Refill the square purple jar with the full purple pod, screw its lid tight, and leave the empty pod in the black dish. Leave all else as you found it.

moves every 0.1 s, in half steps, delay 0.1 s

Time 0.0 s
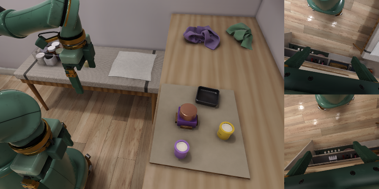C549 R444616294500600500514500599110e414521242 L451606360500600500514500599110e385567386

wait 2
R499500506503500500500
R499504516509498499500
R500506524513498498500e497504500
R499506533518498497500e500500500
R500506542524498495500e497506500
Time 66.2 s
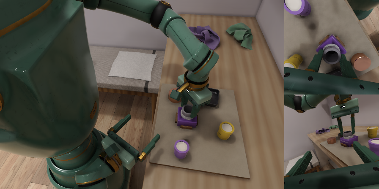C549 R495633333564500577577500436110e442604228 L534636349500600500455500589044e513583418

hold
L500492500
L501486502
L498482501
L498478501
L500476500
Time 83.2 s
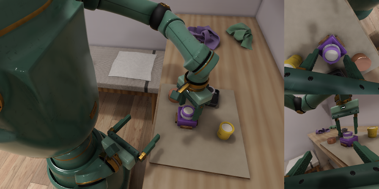C549 R495634333564500577577500436110e442604228 L535636349500600500455500589066e512583418

L494470519500496500500
L490476534500496500500
L487486547500496500503
L487494554500496500500
L486500557501494502500
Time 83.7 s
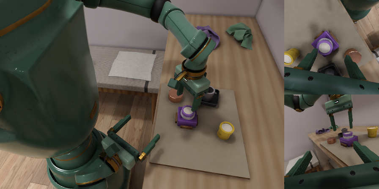C549 R495634333564500577577500436110e442604228 L532630357501600499452501588071e511579429

L485506555501494502500
L484512553500496500504
L484520550500496500500e468514545
L487526547501496502500
L491532536501496502500
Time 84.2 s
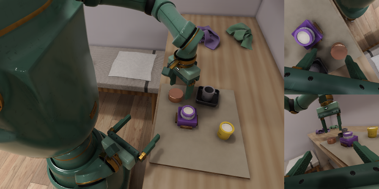C549 R495633333564500577577500436110e442604227 L528633372500600499448501585075e504581441

L496534522500496500500
L497532510
L498524501
L500512500
L500504500
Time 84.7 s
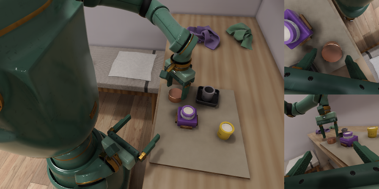C549 R495634333564500577577500436110e442604228 L528641376500600499446500584075e500584443

hold
hold
L500508500
L500516500500500500496
L497518500
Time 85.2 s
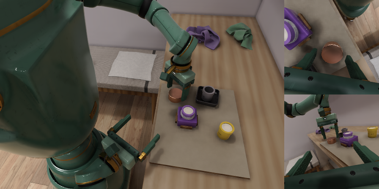C549 R495634333564500577577500436110e442604228 L528643376500600499446500584073e500585443

L497516500502500499496
L498516501
L498512501
L500506500
hold
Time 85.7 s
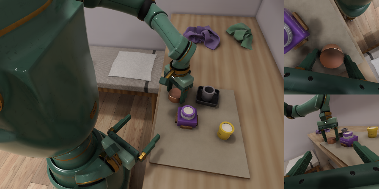C549 R495633333564500577577500436110e442604228 L527647376500600500446500584069e499587442

hold
L500498500500500500460
L500498500500500500460
L500500500498500501460
L498500501497500500490
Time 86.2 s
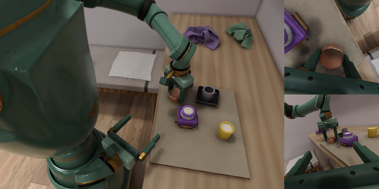C549 R495634333564500577577500436110e442604228 L528647376500600500446500584056e499587442

L498500501499500498490
L500500500500500500490
hold
hold
hold
L498492501
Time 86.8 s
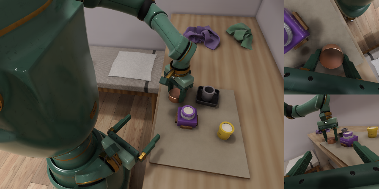C549 R495633333564500577577500436110e442604228 L528647376500600499446500584056e499587443

L498484501
L500474500
L500468500
L498464501500498500500
L500460500
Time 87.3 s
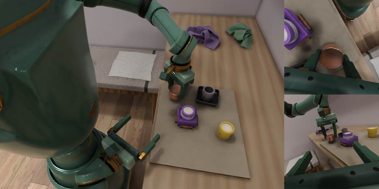C549 R495634333564500577577500436110e442604228 L527640376500600499446501584056e500583444

L501458494501496502500
L503458488501494502500
L507462478500494500500
L508468467500496500500
L509478461500496500500
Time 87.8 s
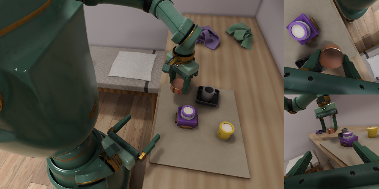C549 R495633333564500577577500436110e442604228 L529630372500600500442500582056e506578440

L510484459500494500500e522500462
L509488457500494500500
L510492456499496498500
L512496455499496498500
L512498455500494500500
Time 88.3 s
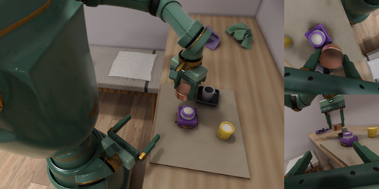C549 R495633333564500577577500436110e442604227 L532627360500600500438500579056e512577429

L510502456500494500500
L508504460499496498500
L507510468499496498500
L507514475
L504516485500498500500
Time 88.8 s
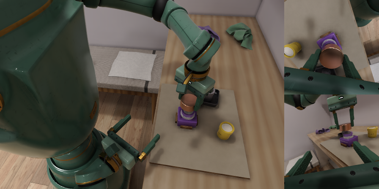C549 R495634333564500577577500436110e442604227 L534630350500600500435500576056e514578420

L500514493
L499508498
hold
L500498500
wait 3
L498500501
L498502501
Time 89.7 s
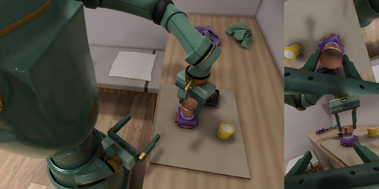C549 R495634333564500577577500436110e442604227 L535632349500600500435500576056e514579419

L498504501
L500506500
L500508500
L500508500
L498508501e494512499
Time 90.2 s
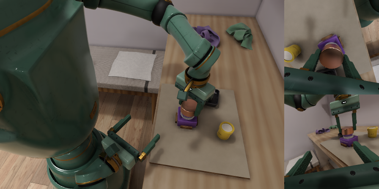C549 R495634333564500577577500436110e442604227 L535634349500600500435500576056e514581419

L498508501
L499506498
L499506498
L500506500
L498504501
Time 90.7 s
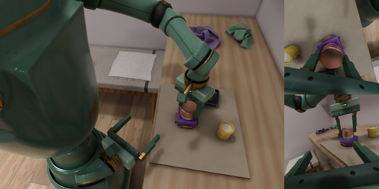C549 R495634333564500577577500436110e442604227 L535636349500600500435500576056e513583418

L497502500
L497504500
hold
L500498500
hold
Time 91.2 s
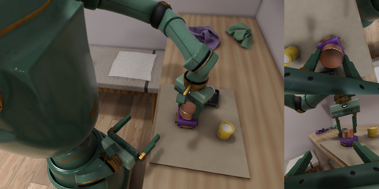C549 R495634333564500577577500436110e442604227 L534636349500600500435500576056e513583418

hold
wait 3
L497500500
L497502500
L498504501
L500506500
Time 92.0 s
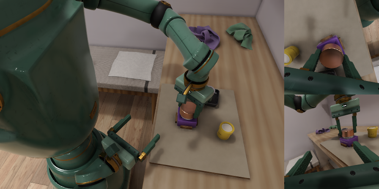C549 R495633333564500577577500436110e442604227 L534636349500600500435500576056e513583418

L500506500500498500500
hold
hold
hold
L501504502
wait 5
L501506502
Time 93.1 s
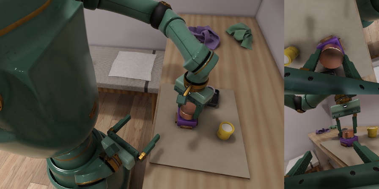C549 R495633333564500577577500436110e442604228 L534637349500600500434500575056e513583418

hold
L501504502
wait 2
L501504502499508498500
L501504502499524498500
L501504502499534498500
L501502502499536498500
L501502502499538498500
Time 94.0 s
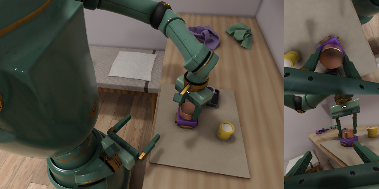C549 R495633333564500577577500436110e442604227 L534637349500600500449500586056e512584418

L501504502499538498500
L501504502499538498500
L500502500500538500500
L500502500500536500500
L501502502499536498500
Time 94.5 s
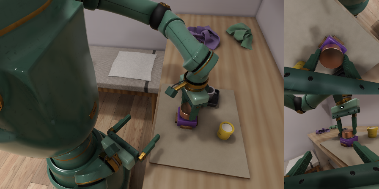C549 R495633333564500577577500436110e442604228 L534637349500600500482500598056e512584418

L501504502499538498500
L501504502500538500500
L501502502500538500500
L501502502499536498500
L501504502500536500500
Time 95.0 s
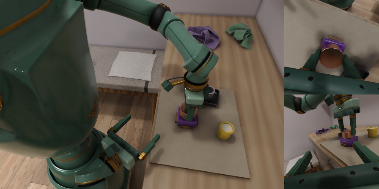C549 R495633333564500577577500436110e442604227 L534637349500600500517500599056e512585418

L501502502500538500500
L501502502500538500500
L501504502500538500500
L501504502500538500500
L501502502500536500500
